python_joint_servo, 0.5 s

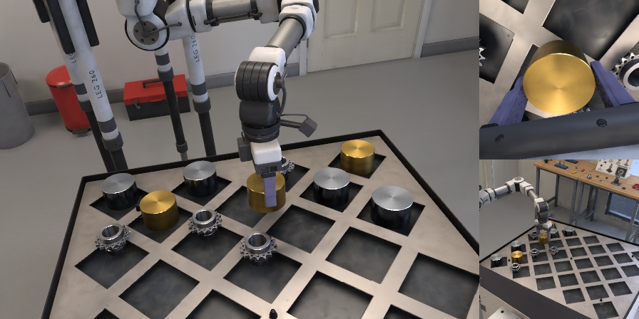R joints -56 98 88 111 86 83 59, 731 -11 84, 11 -5 -99, 90 -41 12, 75. Torso joints 681. Base. Camera 1230 -342 676, -66 37 -65, 55 83 -8
arm.servo_j([-0.975, 1.704, 1.543, 1.934, 1.500, 1.444, 1.035])
arm.gripper.move(0.075)
torso.move(0.681)
base.move(0.000, 0.000, 0.000)

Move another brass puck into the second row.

arm.servo_j([-1.021, 1.673, 1.550, 2.113, 1.550, 1.438, 0.902])
arm.gripper.move(0.065)
